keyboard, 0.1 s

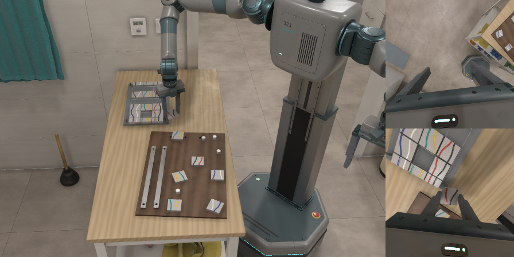R -108 1190 1518, 1 100 0, 90 -1 43, 54. L 482 785 724, 0 100 0, -73 0 68, 128. Base. Camera 1262, 0 65 76, 100 0 0

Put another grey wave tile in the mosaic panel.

R> a11 r1 w25 e3 x8
